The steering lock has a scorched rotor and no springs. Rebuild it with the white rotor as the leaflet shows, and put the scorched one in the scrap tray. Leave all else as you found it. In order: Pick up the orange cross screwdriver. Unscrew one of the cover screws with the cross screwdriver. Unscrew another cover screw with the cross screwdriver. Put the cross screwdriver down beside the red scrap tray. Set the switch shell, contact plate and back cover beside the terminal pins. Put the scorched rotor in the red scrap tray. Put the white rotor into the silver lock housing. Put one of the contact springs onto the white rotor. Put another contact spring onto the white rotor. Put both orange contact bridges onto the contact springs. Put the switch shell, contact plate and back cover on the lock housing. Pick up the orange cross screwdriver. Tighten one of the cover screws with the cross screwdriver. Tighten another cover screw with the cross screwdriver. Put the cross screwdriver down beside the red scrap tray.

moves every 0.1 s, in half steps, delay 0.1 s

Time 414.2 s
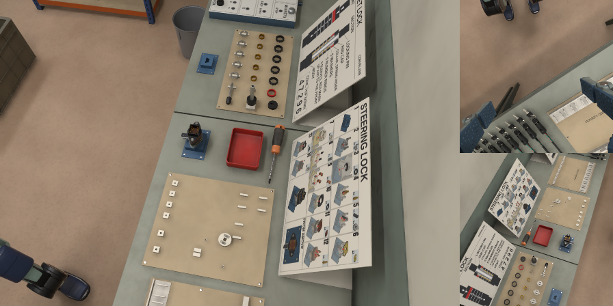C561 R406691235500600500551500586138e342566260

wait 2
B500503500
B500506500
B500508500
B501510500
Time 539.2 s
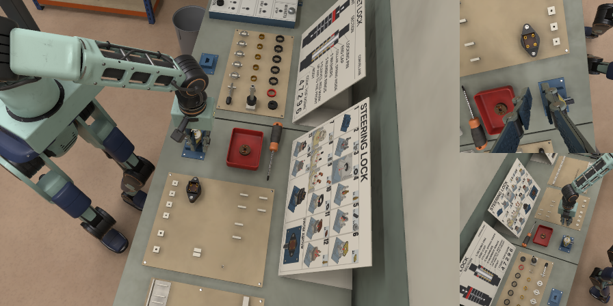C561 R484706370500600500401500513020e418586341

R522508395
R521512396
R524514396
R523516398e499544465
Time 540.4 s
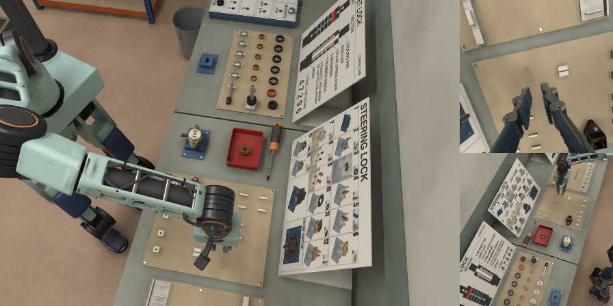C561 R499720304500600501401500513020e420616321

R506520484
hold
R499500502
hold
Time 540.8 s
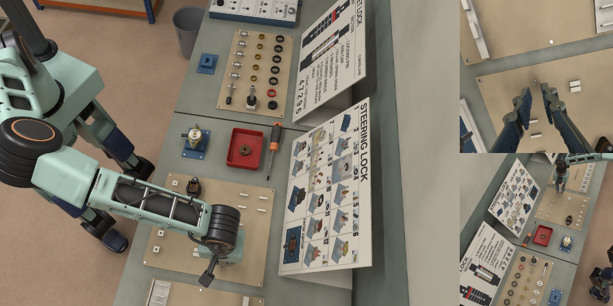C561 R500725299499600500401499513020e422622320

R500502500500500500495
R501508493
R501516487
R499520489e495520493
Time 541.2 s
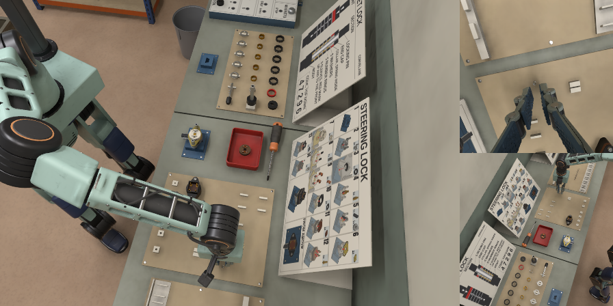C561 R500726299499600500401499513015e422622320

R500520494
R500518497
R500514500
R500508500
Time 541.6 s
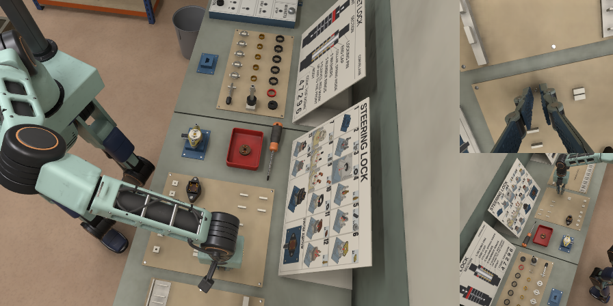C561 R500730297499600500401499513015e423626319

hold
hold
R500500500500500500485
hold
hold
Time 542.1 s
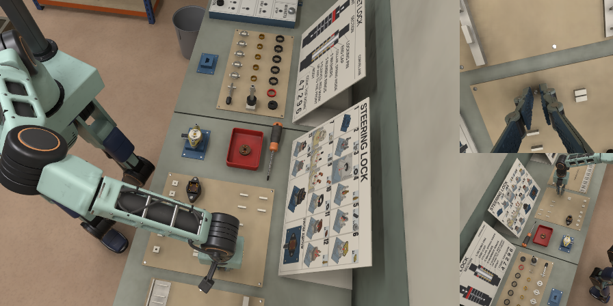C561 R500731297499600500401499513015e423626319

hold
hold
hold
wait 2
R499480504
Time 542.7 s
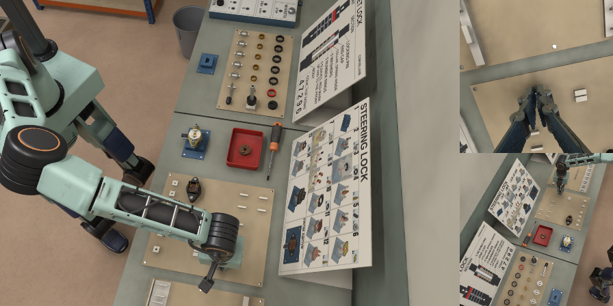C561 R500731297499600500401499513004e423626319

R497458516
R490442542
R484440568
R481446586500500500500
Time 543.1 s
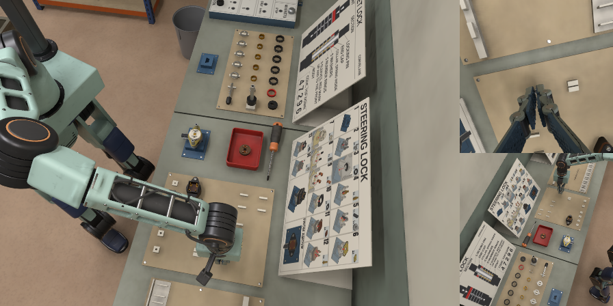C561 R499724302500600500401500513004e420619320

R477456599
R475466605e483446520
R475472608
R475478605
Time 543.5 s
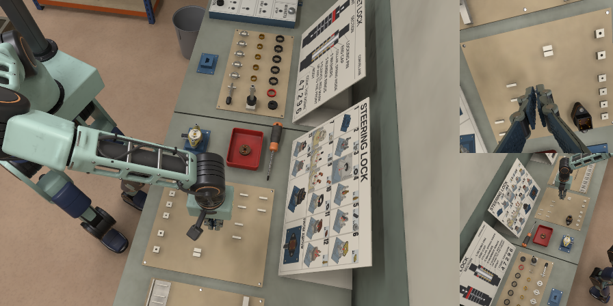C561 R494714323501600499401501513004e416604325

R477482609
R475488611
R475490608
R475494611
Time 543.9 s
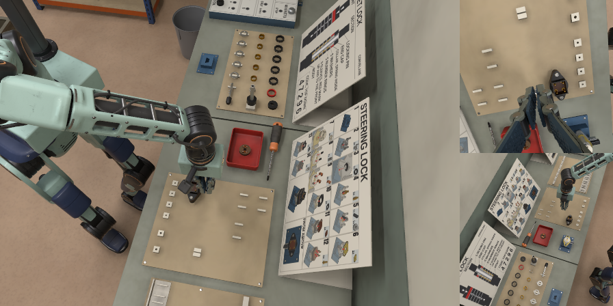C561 R488710346500600499401500513004e415593332

R475498611e516476533
R475502608
R475508605
R476516604
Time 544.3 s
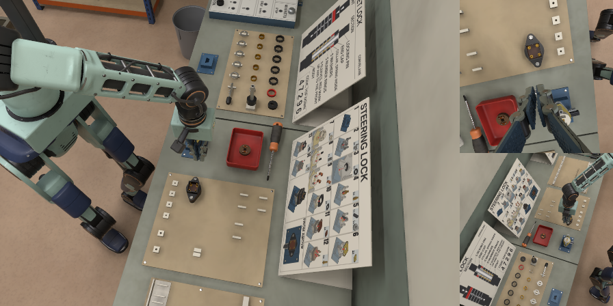C561 R483709370500600499401500513004e419587341

R478524592
R484528561
R492528530
R498518511
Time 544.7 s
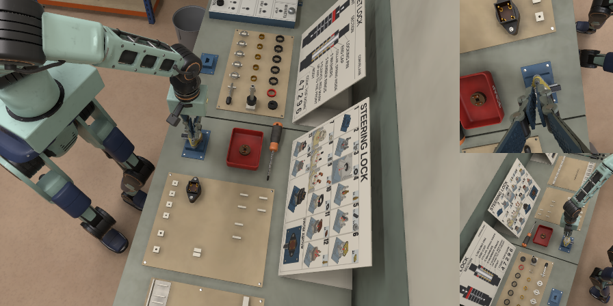C561 R478714389500600499401500513004e427585350

R500506503
hold
hold
R500506500
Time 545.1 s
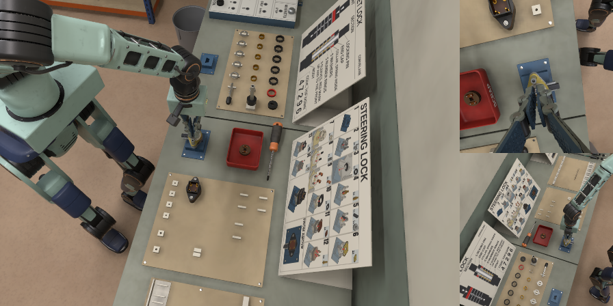C561 R478716390500600500401500513004e429587350

R500510500
R500512500
R500510497
R500506497
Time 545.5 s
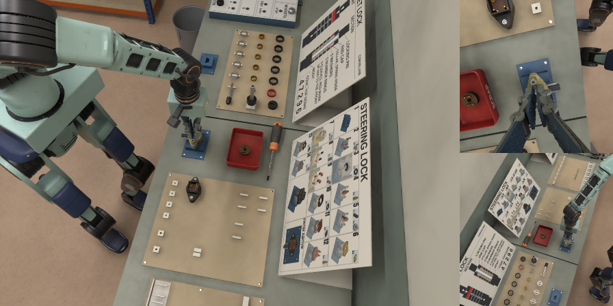C561 R478719391500600500401500513004e430587350

hold
hold
R500500500500500500514
R500500500502500501507
hold
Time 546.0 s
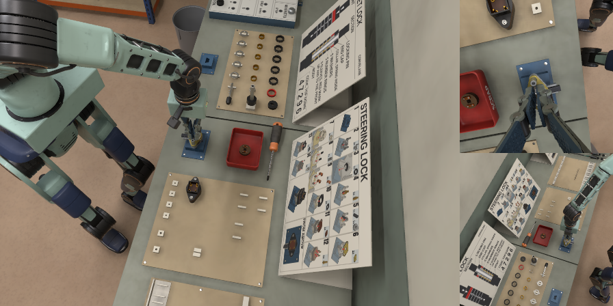C561 R478719390500600500401500513005e430588350

R500502500500500500500
R500494500500500500511
R500480500
R501468498e481488497
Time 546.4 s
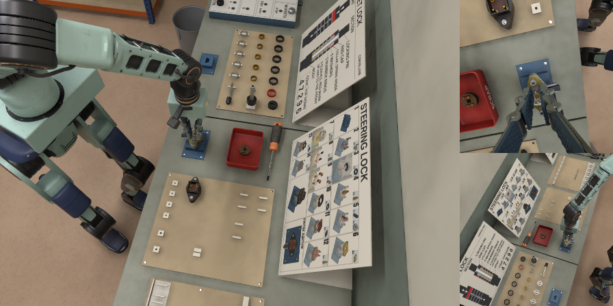C561 R478718390500600500401500513014e429588350

R500466500e480486496
R500476500e486490498
R502490501e494496500
R500498500
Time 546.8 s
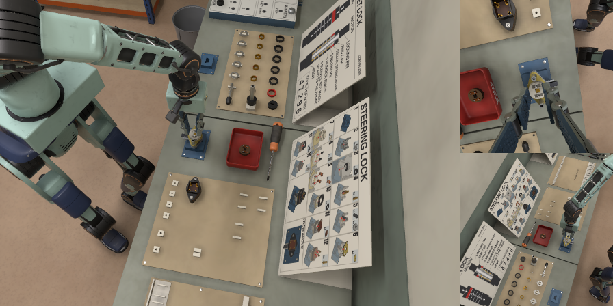C561 R478712390500600500401500513024e426585349

hold
hold
R517484499
R540468497
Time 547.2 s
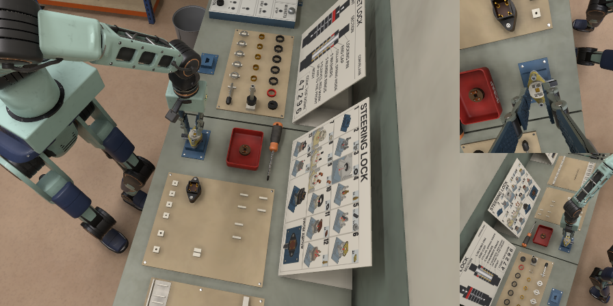C561 R478711390500600500401500513024e425585349

R570474492
R596494490
R604518490e562560501
R603534491e567570505
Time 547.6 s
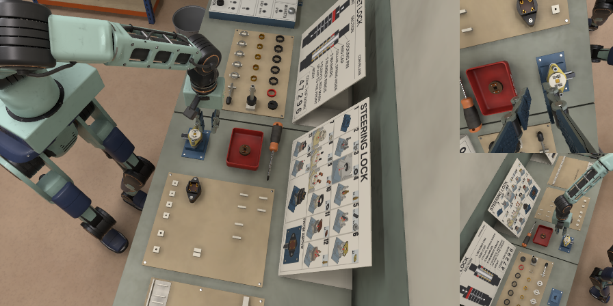C561 R492707389499600501401499513024e431589349

R596554490e566574510
R582564491e559572514
R558562495498500496500e543560511
R532550496
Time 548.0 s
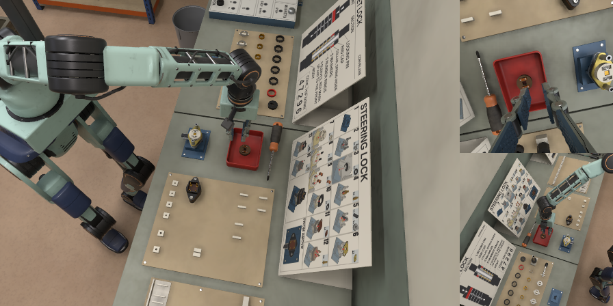C561 R513717387498600501401498513024e445606351

R513528498
hold
hold
hold
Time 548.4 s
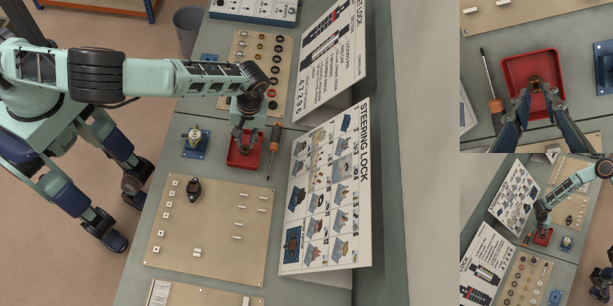C561 R517724386500600500401500513024e449611352

R500512500
R501522498
R501526498500498500500
R500524497
